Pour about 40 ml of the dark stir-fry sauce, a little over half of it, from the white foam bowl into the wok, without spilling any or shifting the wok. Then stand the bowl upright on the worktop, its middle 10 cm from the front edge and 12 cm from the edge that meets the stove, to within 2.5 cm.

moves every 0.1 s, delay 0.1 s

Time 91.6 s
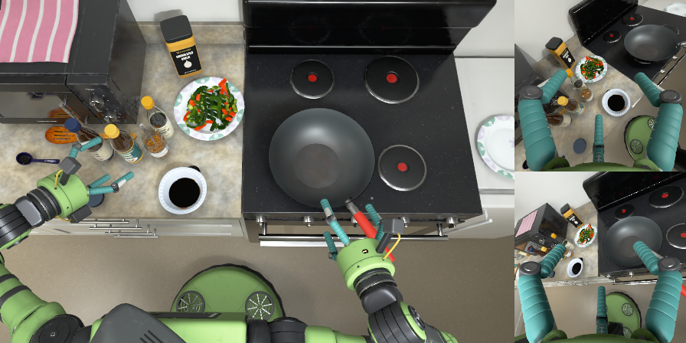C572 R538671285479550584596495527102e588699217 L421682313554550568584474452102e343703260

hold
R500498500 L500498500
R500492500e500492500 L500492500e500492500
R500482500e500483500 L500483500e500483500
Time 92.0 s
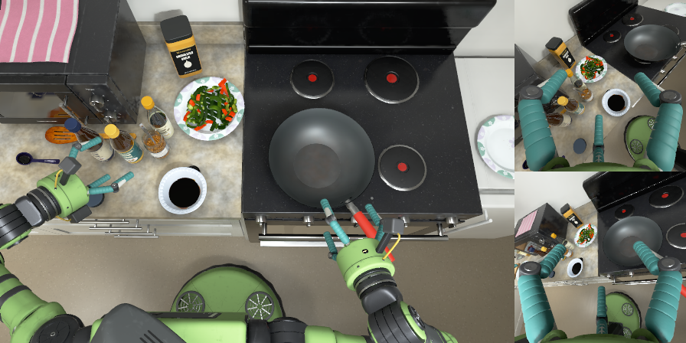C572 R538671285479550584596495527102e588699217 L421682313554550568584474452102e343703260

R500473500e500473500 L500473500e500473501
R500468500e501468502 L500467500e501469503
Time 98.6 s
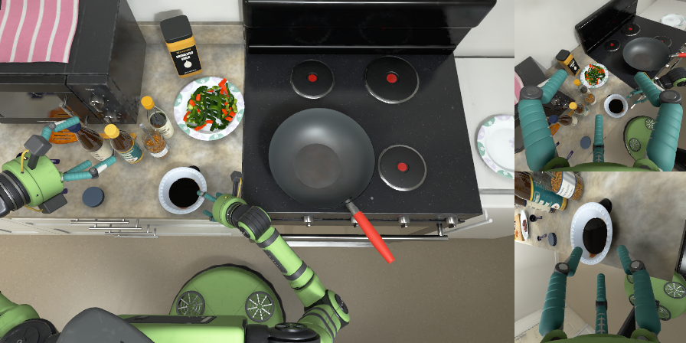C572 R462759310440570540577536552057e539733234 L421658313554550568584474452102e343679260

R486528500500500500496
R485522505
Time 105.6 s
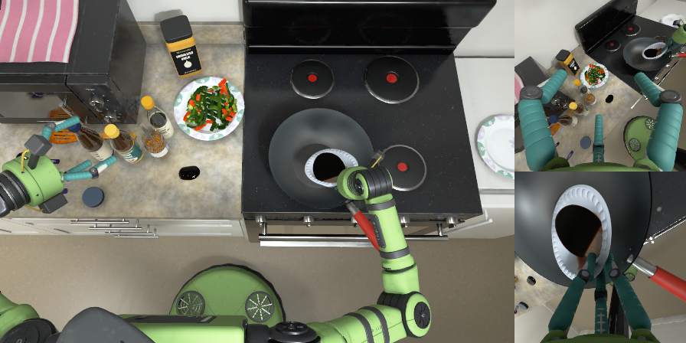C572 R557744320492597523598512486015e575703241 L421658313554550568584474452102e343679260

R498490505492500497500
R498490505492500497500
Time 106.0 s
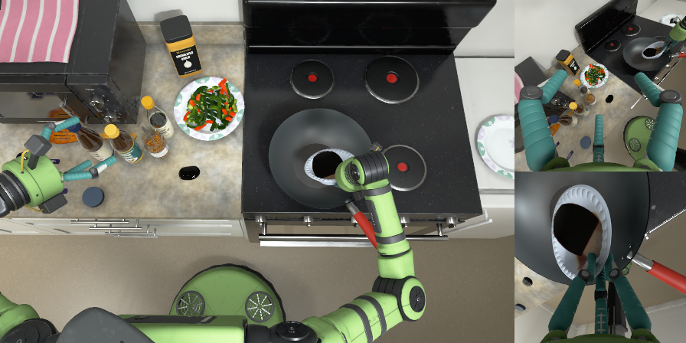C572 R557741322495599515599507486015e573702247 L421658313554550568584474452102e343679260

R497491505493500497500e495491522
R498490506493500497500e496488522
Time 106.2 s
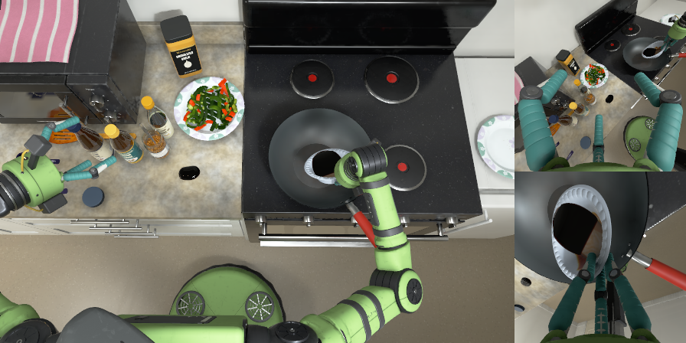C572 R556740323497599510599505485015e572701251 L421658313554550568584474452102e343679260

R498491506493500497500e496489520
R498492505493500497500e496489519
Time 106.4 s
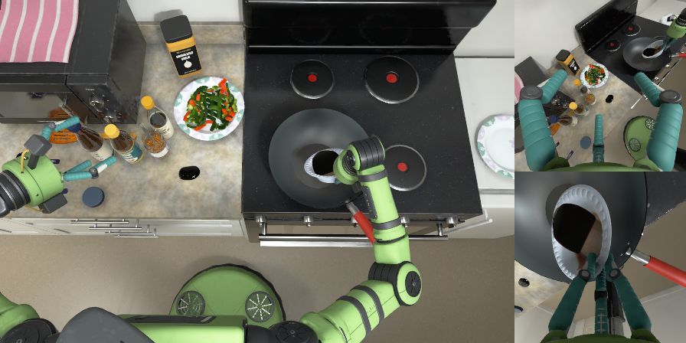C572 R556738324498600506599502485015e571699254 L421658313554550568584474452102e343679260

R498494504495500498500e497491514
R499496502497500499500e499492509
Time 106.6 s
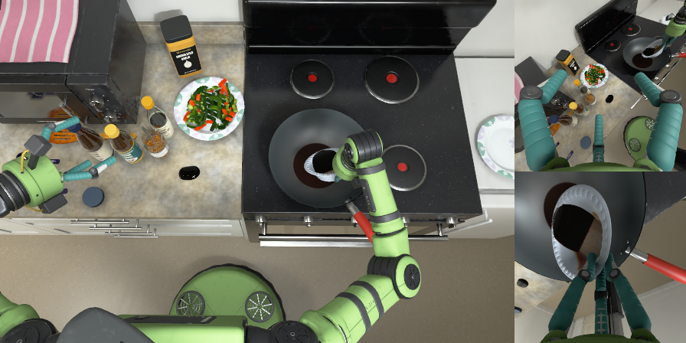C572 R556737325500600502599500485015e571697258 L421658313554550568584474452102e343679260

R500498501e500495504
Re501497502
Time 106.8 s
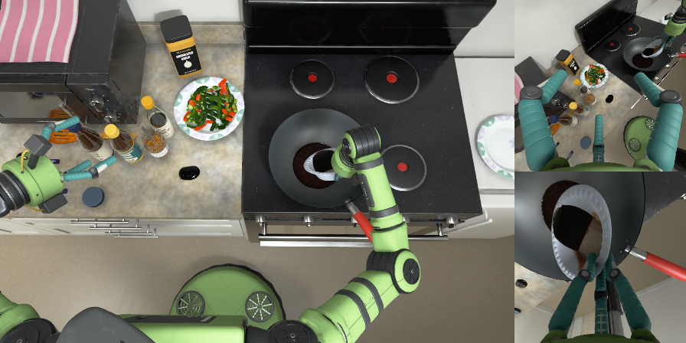C572 R555736325501600499599499485015e570696260 L421658313554550568584474452102e343679260

R500499500500500500500
hold
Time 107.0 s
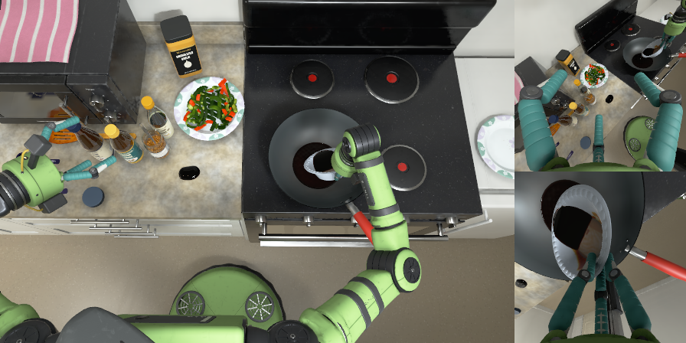C572 R555736325501600499599499485015e570696260 L421658313554550568584474452102e343679260

hold
hold
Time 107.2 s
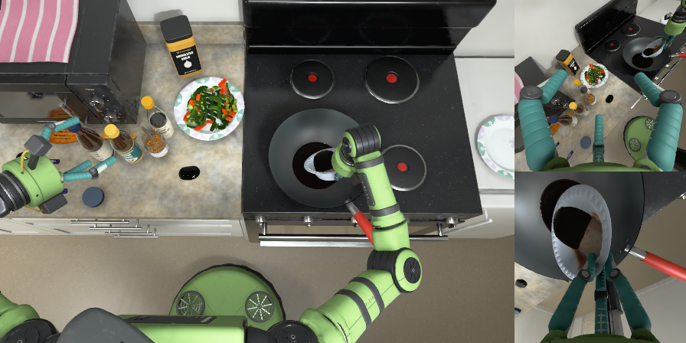C572 R555736325501600499599499485015e570695260 L421658313554550568584474452102e343679260

hold
R500502499501500500500
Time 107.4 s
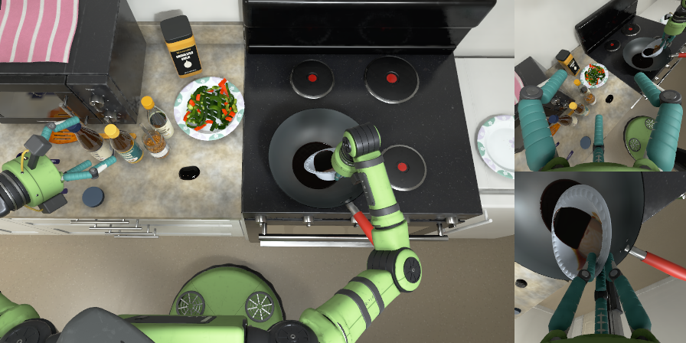C572 R555736325501600499599499485015e570695260 L421658313554550568584474452102e343679260

R501503498503500501500e507496492
R502507496506500502500e514493482
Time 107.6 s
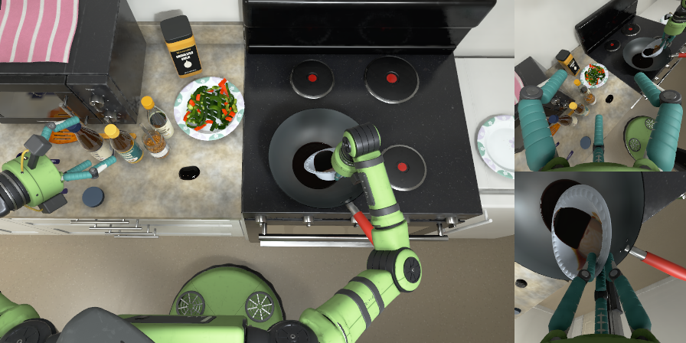C572 R555736325501600499599499485015e570695260 L421658313554550568584474452102e343679260

R503510494509500504500
R503514492512500505500
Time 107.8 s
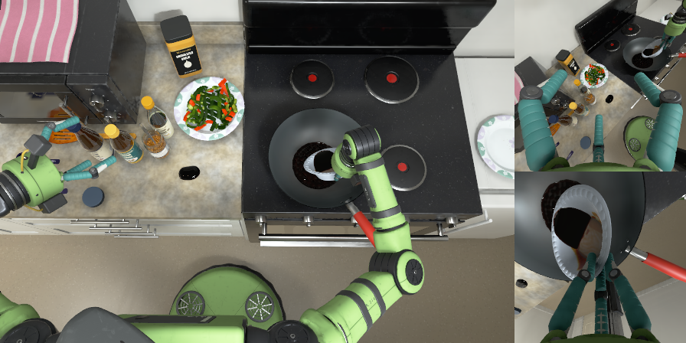C572 R555737325501600501599499485015e572695258 L421658313554550568584474452102e343679260

R503515491514499505500
R503514491514499505500
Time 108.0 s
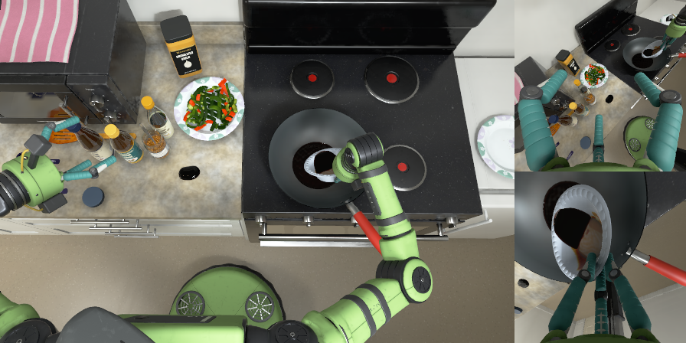C572 R556739324498600507599503485015e575694253 L421658313554550568584474452102e343679260

R503512492513500505500
R502509494511500504500
